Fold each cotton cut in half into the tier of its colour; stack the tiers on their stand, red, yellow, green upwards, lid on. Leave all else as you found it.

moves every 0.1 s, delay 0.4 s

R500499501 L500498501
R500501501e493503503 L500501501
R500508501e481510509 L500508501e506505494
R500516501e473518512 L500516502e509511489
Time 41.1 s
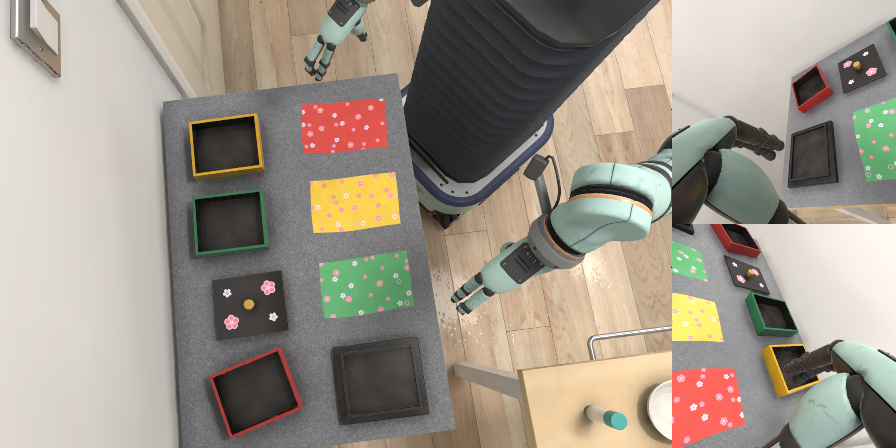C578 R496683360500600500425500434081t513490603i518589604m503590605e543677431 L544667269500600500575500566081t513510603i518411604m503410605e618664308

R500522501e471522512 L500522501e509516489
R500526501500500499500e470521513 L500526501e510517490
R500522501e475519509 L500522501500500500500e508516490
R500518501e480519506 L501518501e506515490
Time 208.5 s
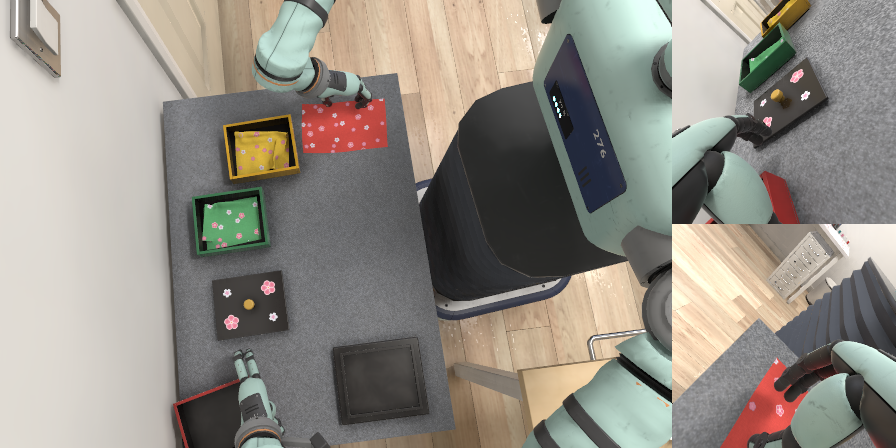C578 R497717356501600500600499507041t513512605i518566606m503566606e510661413 L464716228500600501546500411081t513528593i518394593m503393593e542652201

L502494498501495501500t500497502m500504503
L502494498500495501500t500499500i500501501m500501500
L501493499500495500500t500502499i500501501m500501501
L501493498500495500500t500498502i500503502m500503503
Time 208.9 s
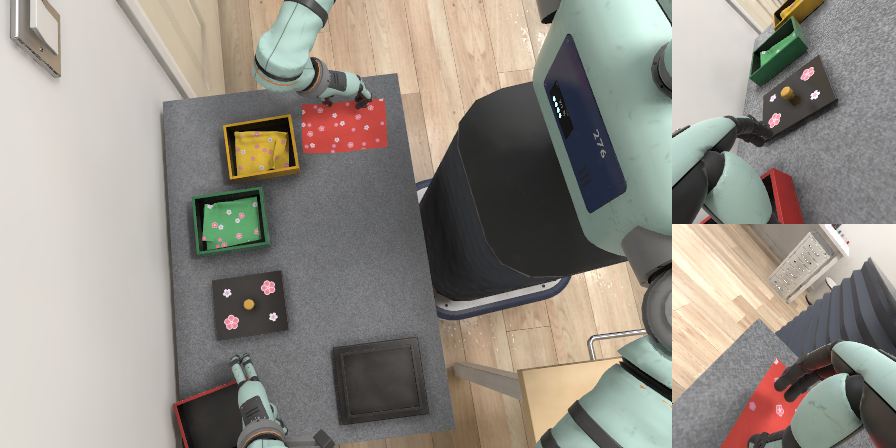C578 R497717356501600500600499507041t513512605i518566606m503566606e510661413 L464713227500600501553500415081t513525594i518396595m503395595e544650198

L501493498500494500500t500498502i500504503m500504504
L501493498500494500500t500496502m500504503
L501493498500494500500t500496502
L501493498500494500500t500498500i500503501m500502500
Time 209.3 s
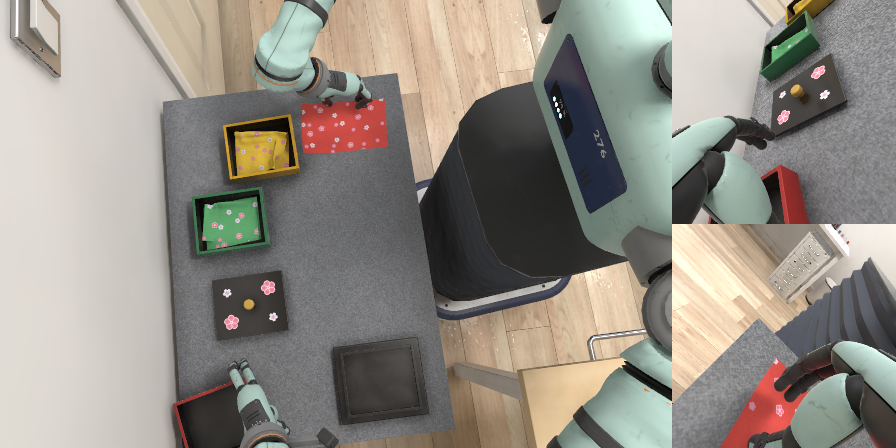C578 R497717356501600500600499507041t513512605i518566606m503566606e510661413 L464711226500600501560501420081t513524595i518399597m503398597e546649196

L501493498500492500500t500501499i500504502m500502501
L500494498500489500500t500497502m500504502
L500494498500487500500i500505503m500505503
L499496498500486500500m500505503e500490497
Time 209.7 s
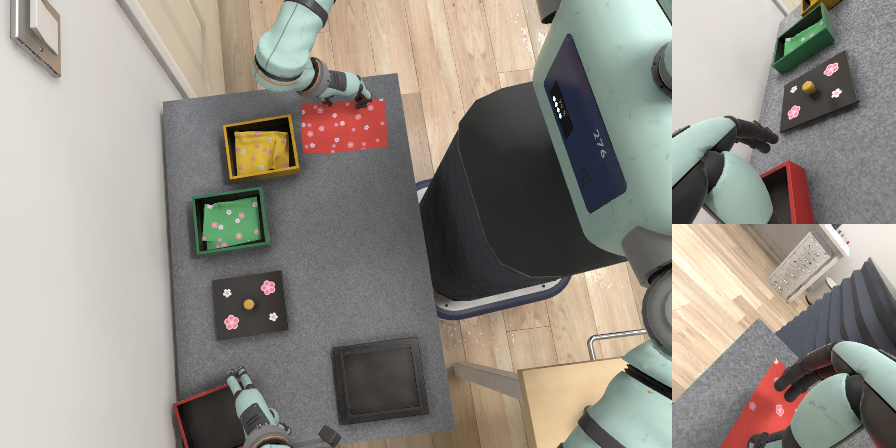C578 R497717356501600500600499507041t513512605i518566606m503566606e510661413 L464709225500600501567501426081t513520598i518402600m503402601e548646194

L499498499500485500500t500494504i500506503m500505503e499490499
L499498499500485500500t500492504i500505502m500505502
L499498499500485500500t500494503i500505502m500505501
L499499499500485501500t500493502i500504501m500505500
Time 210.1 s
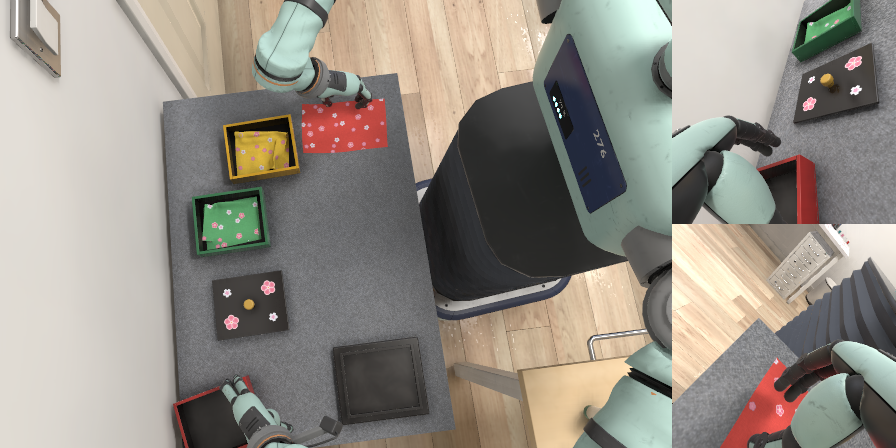C578 R497717356501600500600499507041t513512605i518566606m503566606e510661413 L464707224500600501581501441081t513517600i517408603m504407603e550642191

L499498499500485501500t500495502i500503501m500505500
L499498499500485500500i500505500m500505500
L499498499500486500500t500494500i500505500m500505500
L499499499500486500500t500494500m500505500
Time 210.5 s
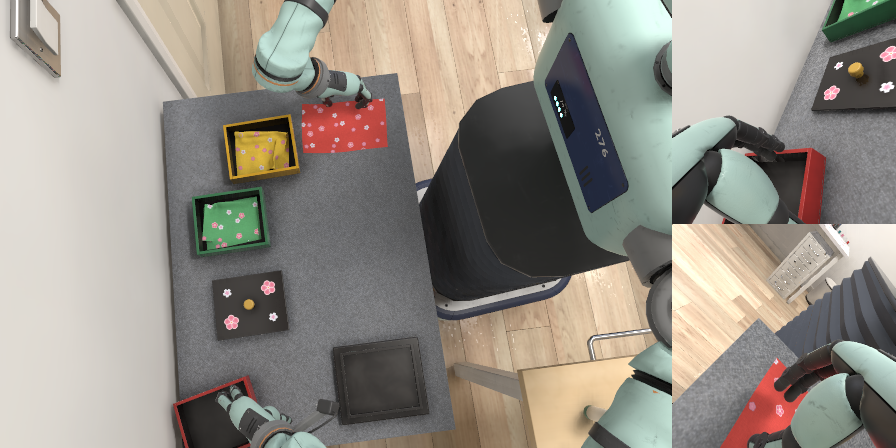C578 R497717356501600500600499507041t513512605i518566606m503566606e511661413 L463707223500600501591501459081t513511603i517413605m504412605e550639191

L499499499500485500500t500495500i500504500m500505500
L499498499499485500500t500495500i500505500m500505500
L499498500499485500500t500495500m500505500
L499498500500485500500t500495500i500504500m500505500
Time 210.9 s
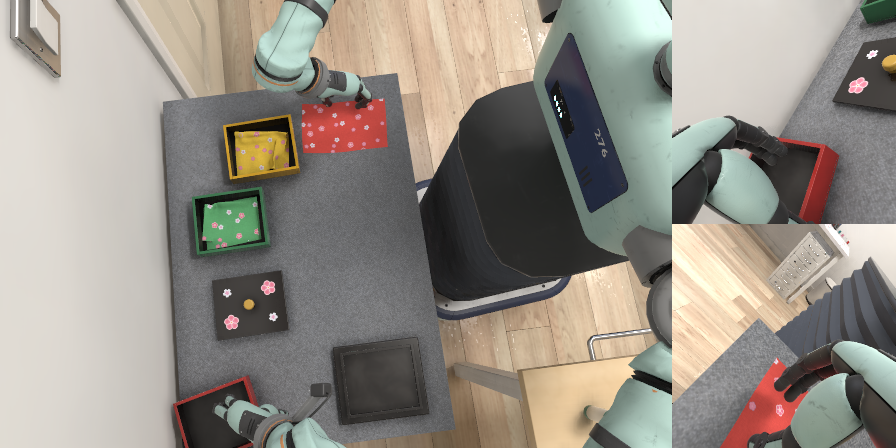C578 R497717356501600500600499507041t513512605i518566606m503566606e511661413 L462707222499600501598501480073t513504605i517419605m504418605e550637191

L499499499500485500500t500495500i500505500m500505500
L499499499500485500500t500495500m500505500
L499499500500486500500t500495500i500505500m500505500e492501505
L499498500500488500500t500495500i500505500m500505500
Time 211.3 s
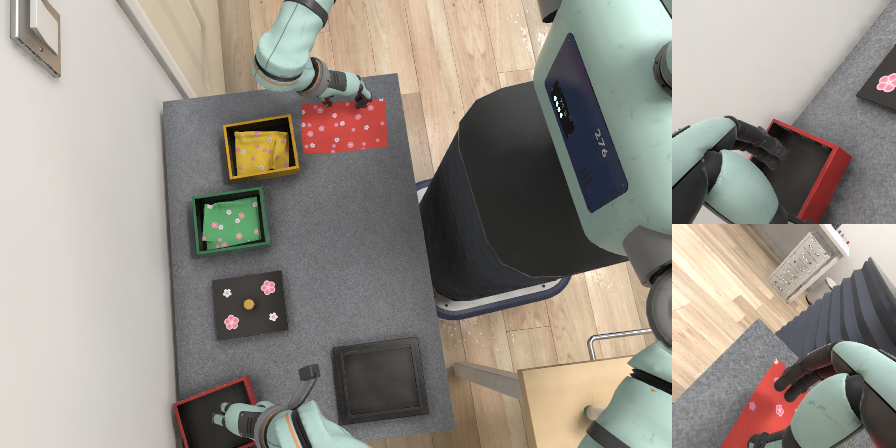C578 R497717356501600500600499507041t513512605i518566606m503566606e511661413 L461707222499600500600501507060t513497604i517424605m504425605e548639192

L499498500500490500500t500495500i500505500m500505500
L500498500499493500500t500495500i500505500m500504500
L501498500499496500500t500499500i500501500m500501500
Lt500495500i500503500m500502500
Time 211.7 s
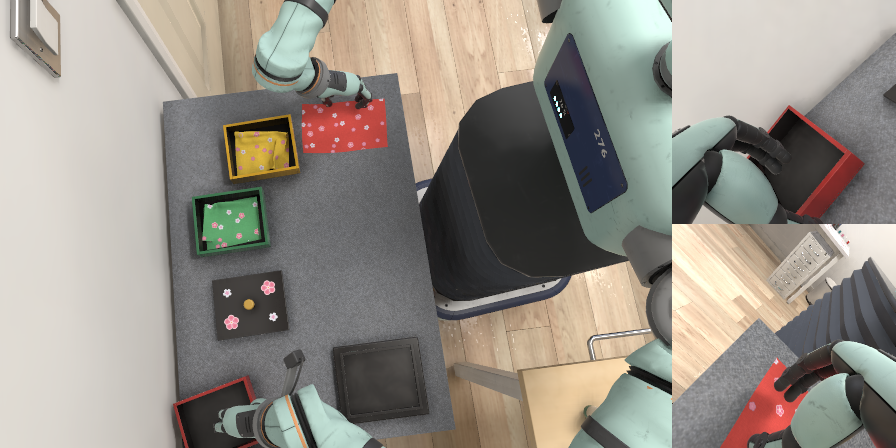C578 R497717356501600500600499507041t513512605i518566606m503566606e510661413 L460707221500600500596500528049t513492604i517430605m504430605e546640194

Lt500498500i500501500m500501500
Lt500496500i500504500m500502500
Lt499500500i501500500m500501500
L501499500
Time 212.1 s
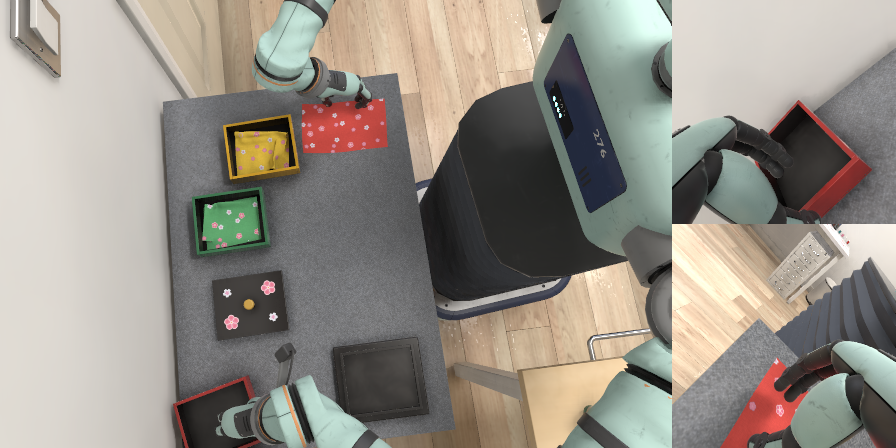C578 R497717356501600500600499507041t513512605i518566606m503566606e510661413 L459707221500600500594500535042t513489604i517434605m504434605e545640194

L501500500t500501500i500499500
L501502501t500499500i500502500
L501503501t501494499i500505499m500502499
L501504500t500499500i500501500m500501500
L501504500t500498500i500501500m500502500
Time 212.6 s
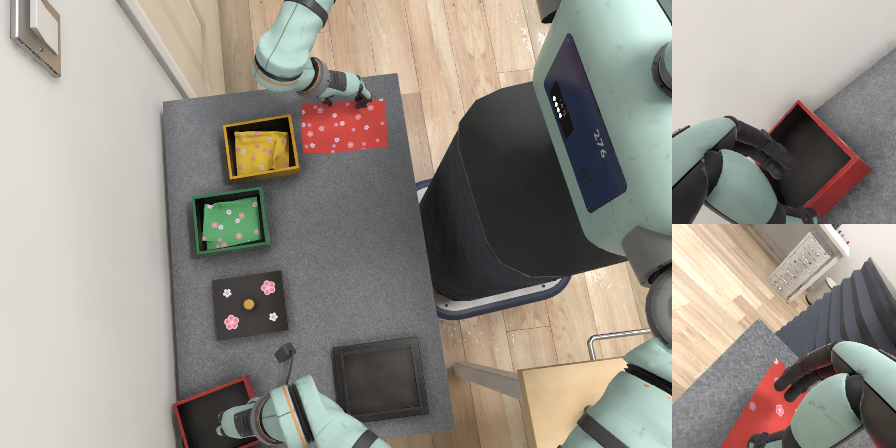C578 R497717356501600500600499507041t513512605i518566606m503566606e510661413 L459707221500600499594500535038t512486604i518435605m504435605e545640194

L501504500t500498500i500501500m500501500
L501504500t500499500i500501500
L500504501t500497500i500502500m500501500
L500504501t500501500i500500501m500500501
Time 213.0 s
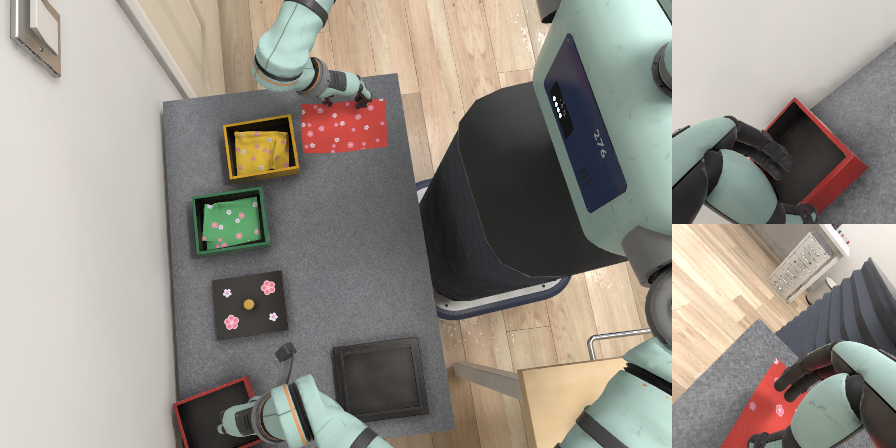C578 R497717356501600500600499507041t513512605i518566606m503566606e510661413 L459709221500600500594500535033t513483604i518438605m504436605e545641195

L501503500t500499500i500501500
L501503499t500495499i500504499m500502500
L501504500t500500501i500501500
L501504500t500501500
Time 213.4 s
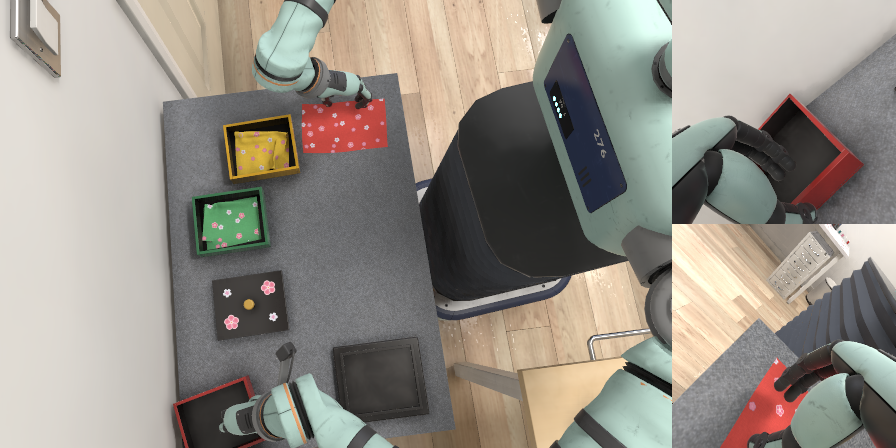C578 R497717356501600500600499507041t513512605i518566606m503566606e510661413 L459712221500600500594500534031t513482604i518439605m504438605e544643196

L501504500t500501500i500499500
L501504500m500502500
L501504500t500499500i500501500
L501504501501500501500
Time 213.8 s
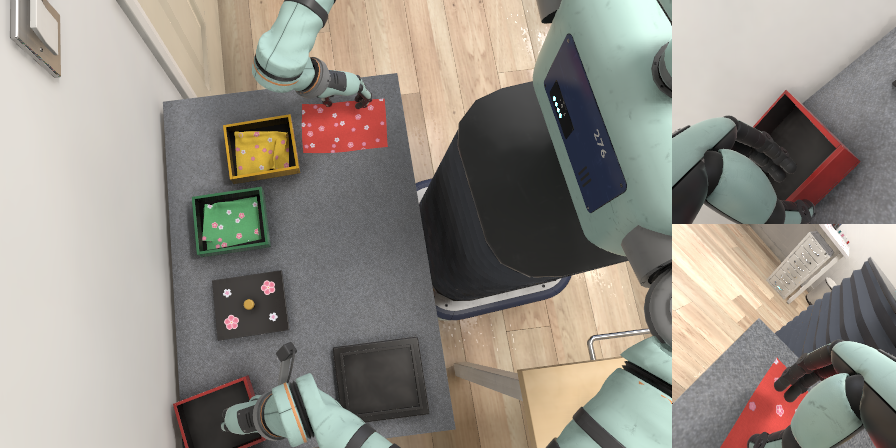C578 R497717356501600500600499507041t513512605i518566606m503566606e510661413 L459714221500600500594500535027t513480604i518441605m504439605e544644196

L501503501t500497500i500502500
L501501500t500499500i500501500
L501500500
Lt500501500
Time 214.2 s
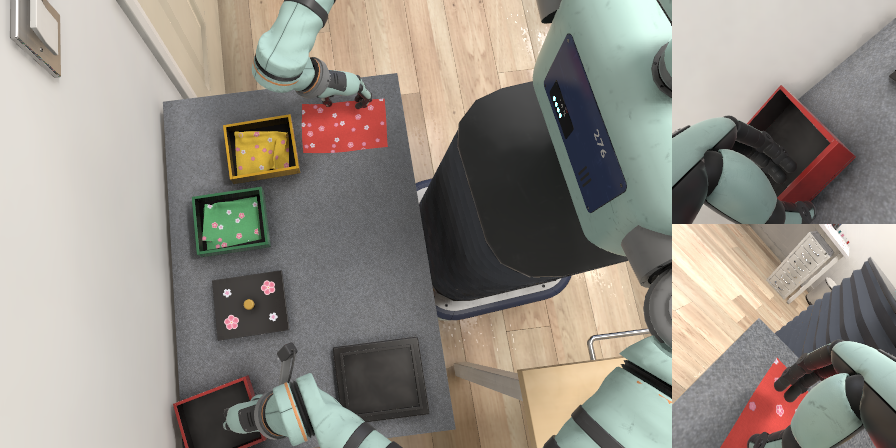C578 R497717356501600500600499507041t513512605i518566606m503566606e510661413 L459717221500600500594500535027t513481604i518441605m504441605e544646197

hold
hold
Lt500496500i500505500m500505500
hold
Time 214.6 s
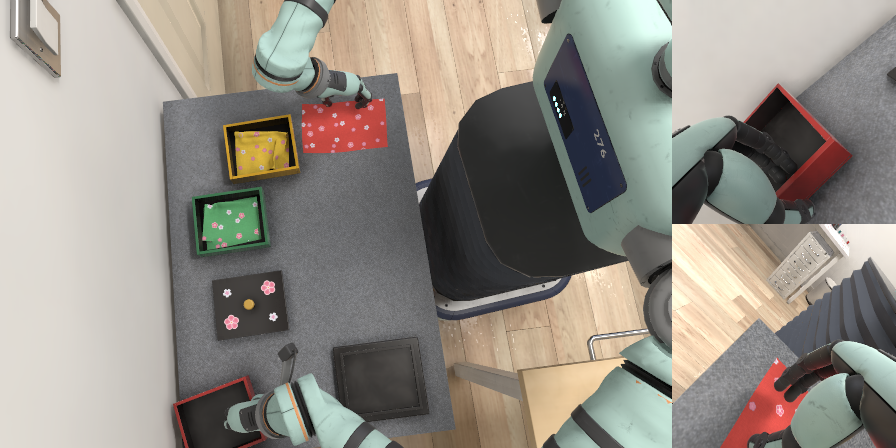C578 R497717356501600500600499507041t513512605i518566606m503566606e510661413 L459718221499600500594501535026t513480604i518442605m504441605e544647197

Lt500496500
Lm500501500
Lt500492498i500506498m500502499
Lt500501500i500501500m499500500
Lt500495499i500504499m500502500
Lt500502501i500499501m500500501
Lt500498501i500501501m500504501
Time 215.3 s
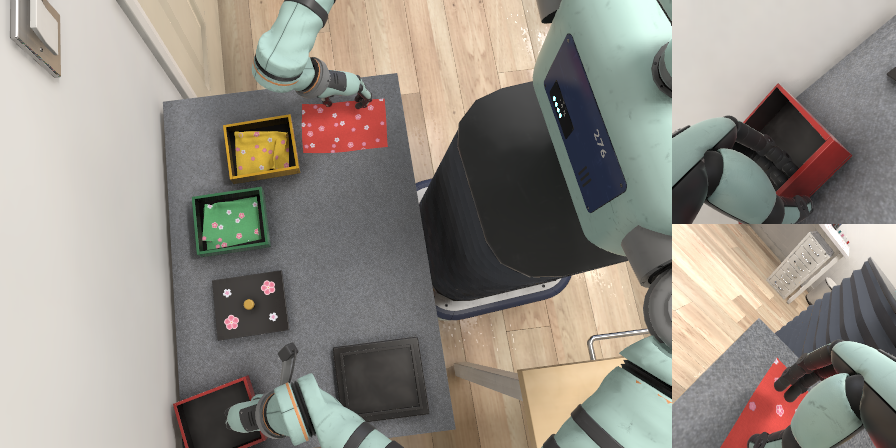C578 R497717356501600500600499507041t513512605i518566606m503566606e510661413 L459718221499600500594501535017t513476604i518447605m504446605e544647197

Lt500500501i499500500m500501500
Lt501488496i499508497m500505498
Lt500498499i500502499m500502499
Lt500493498i500505499m500504499
Lt501486495i500510497m500505498
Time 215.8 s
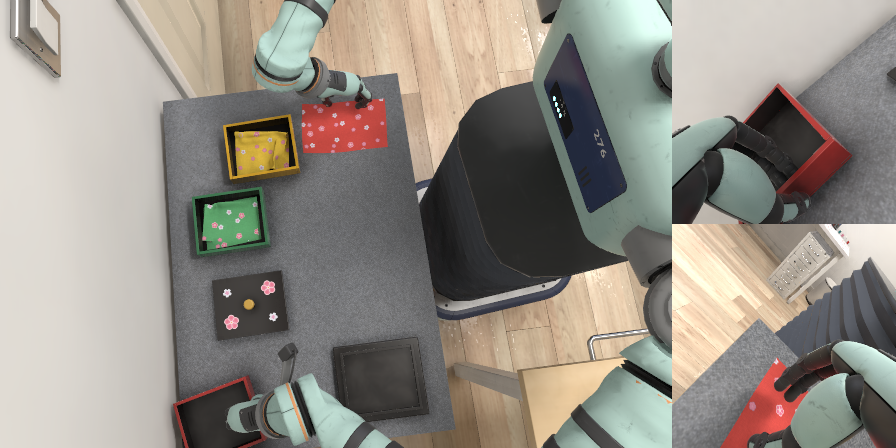C578 R497717356501600500600499507041t513512605i518566606m503566606e510661413 L459718221499600500594501535012t513473604i518449605m504447606e544647197

Lt503477489i499516493m500508496
hold
Lt503479489i499516492m501507497
Lt503479490
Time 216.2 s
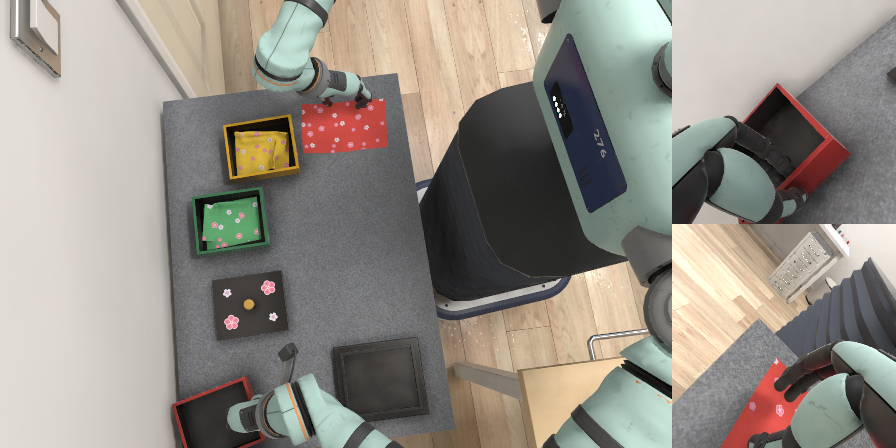C578 R497717356501600500600499507041t513512605i518566606m503566606e510661413 L459718221499600500594501535004t513469603i517453604m503451604e544647197

hold
hold
hold
hold
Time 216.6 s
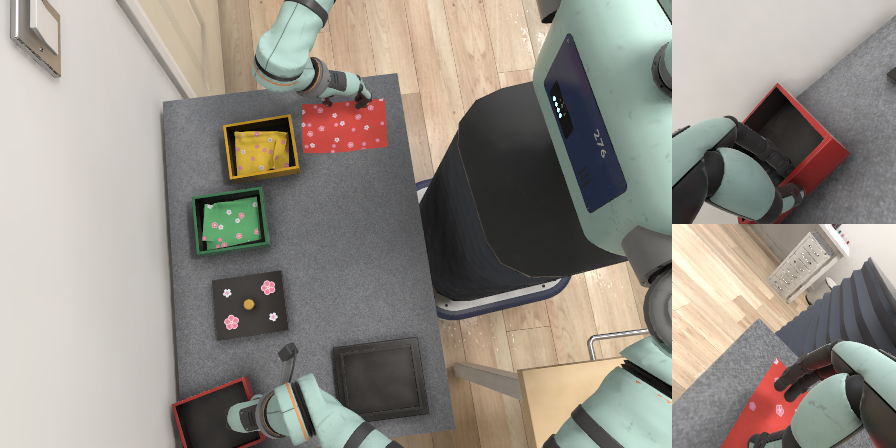C578 R497717356501600500600499507041t513512605i518566606m503566606e510661413 L459718221499600500594501535000t514466603i518454604m504453604e544647197

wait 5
L503498500
L504497501
L506496502
L509495502
L510494504
L510493505
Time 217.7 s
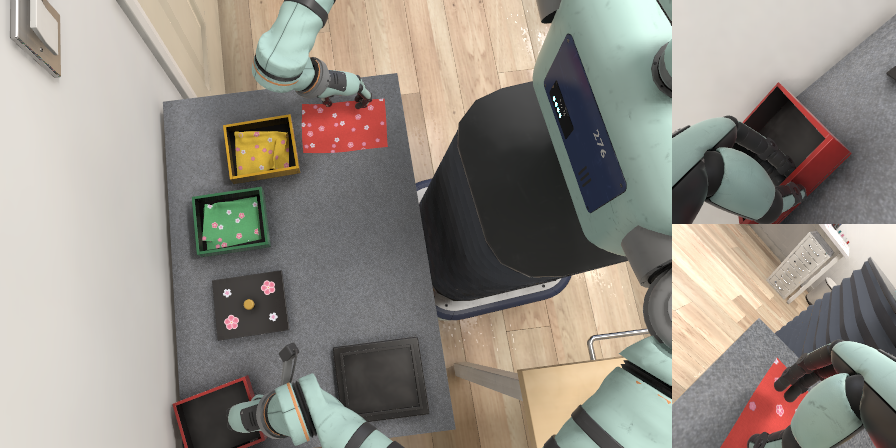C578 R497717356501600500600499507041t513512605i518566606m503566606e510661413 L460718221499600500594501535000t514466603i518454604m504454604e544647196

L509493505
L509493506500501500500
L509493506
L508493507500501499500
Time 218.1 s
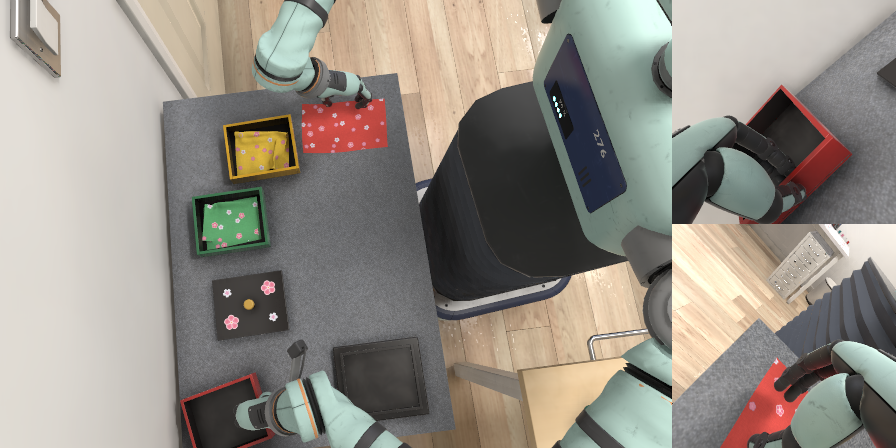C578 R497717356501600500600499507041t513512605i518566606m503566606e510661413 L463716222499600500594501535000t514466603i518454604m504453604e546646195

L509492508500502499500
L509492508
L509493507500501500500
L508493507
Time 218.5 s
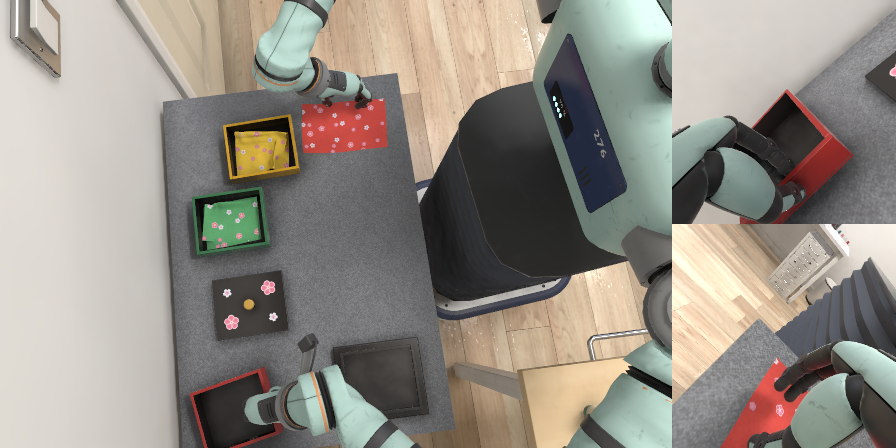C578 R497717356501600500600499507041t513512605i518566606m503566606e510661413 L467714225499600500594500533000t514466603i518454604m504453604e548644193

L508493508500501500500e499495500
L508494508500502500500
L508493508
L509493508500501500500
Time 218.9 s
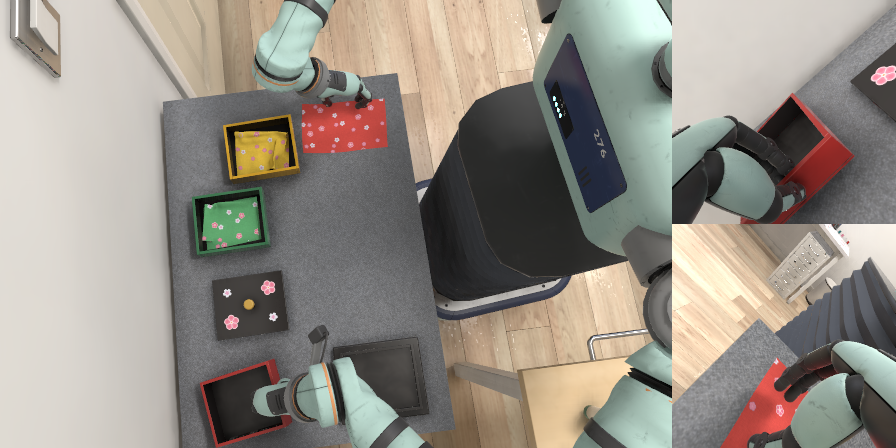C578 R497717356501600500600499507041t513512605i518566606m503566606e510661413 L471711228500600500595500532000t514465603i518454604m504453604e550643192

L508493508
L507495507500501500500t503480490i498517491
L504496505
L502497504500501500500
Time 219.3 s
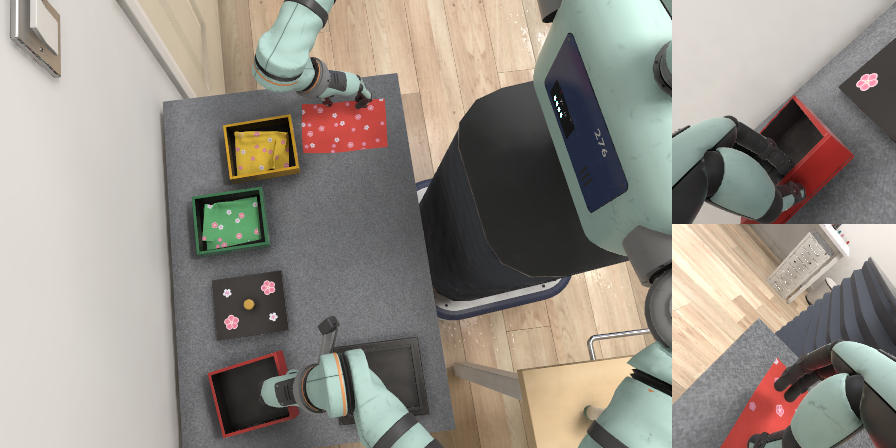C578 R497717356501600500600499507041t513512605i518566606m503566606e511661413 L474709232500600500595500530000t514465603i518454604m504453604e550641191

hold
hold
L501498500
hold
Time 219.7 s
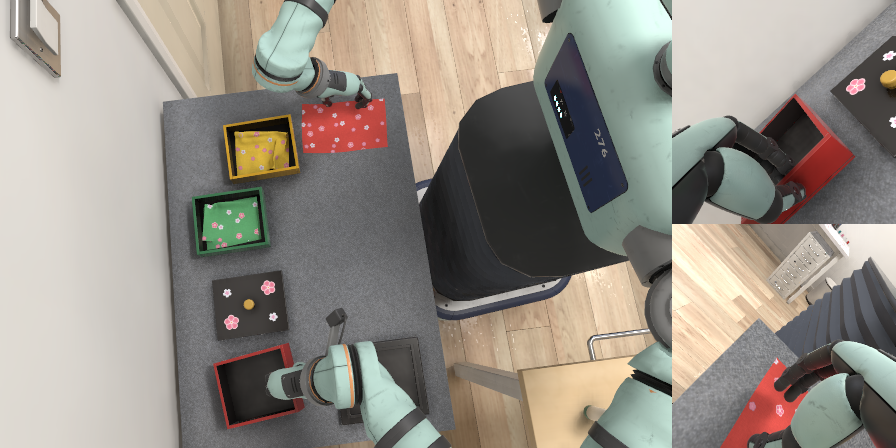C578 R497717356501600500600499507041t513512605i518566606m503566606e511661413 L476708234500600500596500528000t514465603i519454604m505453604e550641191

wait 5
L503498502t504481491i497518491
L505498505500500501500
L507497508499501503500
L509495511499502504500
L511495514499502504500
L512496515499503504500
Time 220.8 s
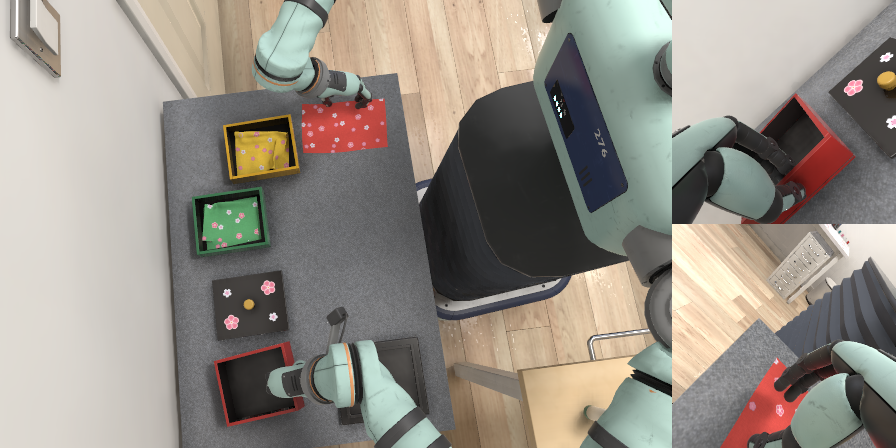C578 R497717356501600500600499507041t513512605i518566606m503566606e511661413 L476707235500600500596500528000t514465603i519454604m505453604e550641191

L512497516499503505500
L512498517499502505500
L512498517499502505500
L513498517499503505500
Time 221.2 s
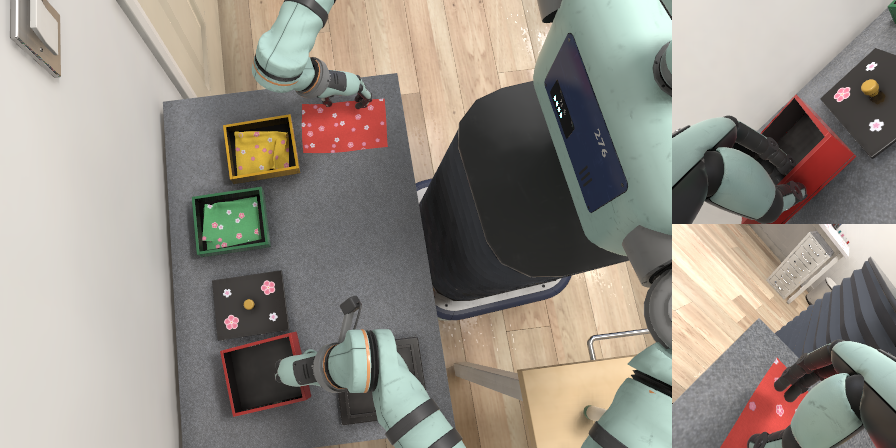C578 R497717356501600500600499507041t513512605i518566606m503566606e511661413 L479706239495600499596505526000t515466603i519454605m505453604e551642191

L513498517499503504500e498507503
L512499516499503504500e497508504
L511499516499503505500e498510505
L512499517499502505500
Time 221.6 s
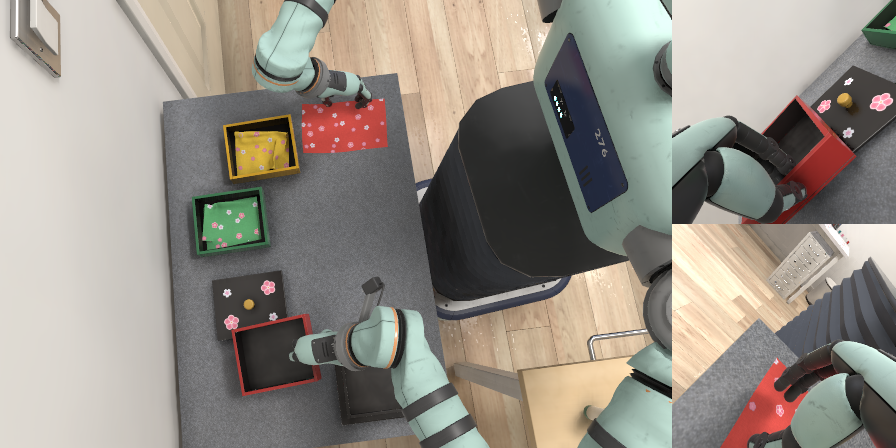C578 R497717356501600500600499507041t513512605i518566606m503566606e511661413 L484706247487599497597513522000t515466603i519454605m505453604e552646191

L512498517499502503500
L513499518
L513500518500501501500
L513500520i497519490
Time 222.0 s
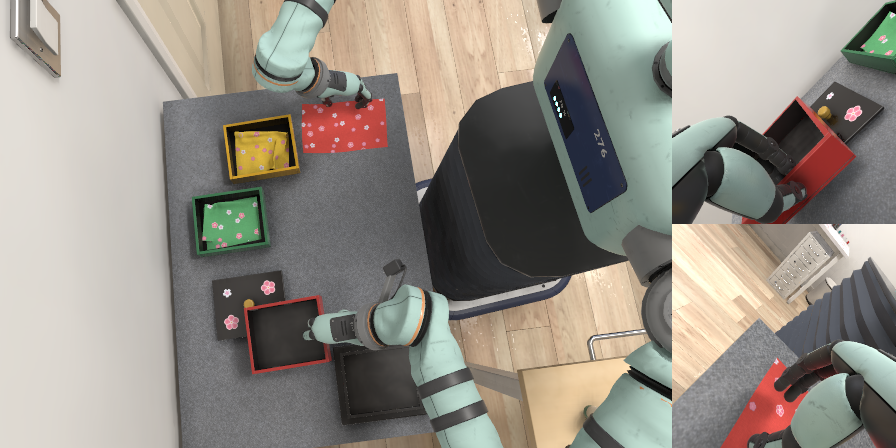C578 R497717356501600500600499507041t513512605i518566606m503566606e510661413 L490706255479598497596521517000t515466603i519454605m505453604e551652194

L513501521500502500500
L513501520e493512512
L513503519500501500500e493513513
L512504519500501500500
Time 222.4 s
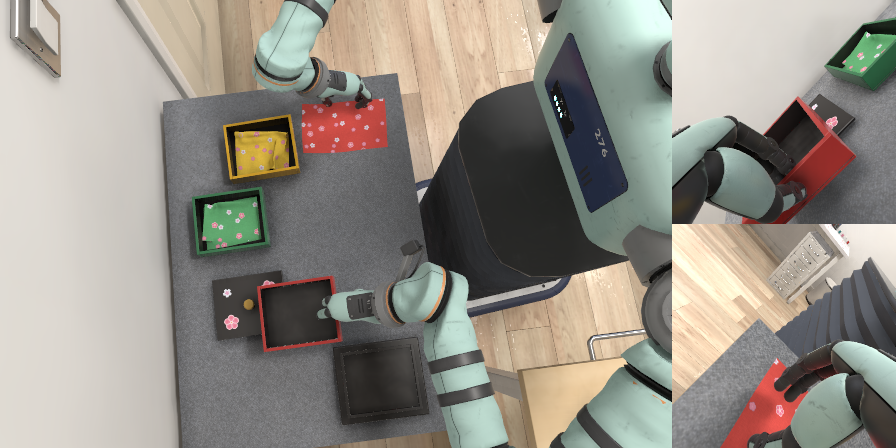C578 R497717356501600500600499507041t513512605i518566606m503566606e510661413 L494706262477597497596523515000t515466603i519454605m505453604e550656196

L511504517500501500500
L509504514500501500500
L507505510500501500500
L505506507500501500500
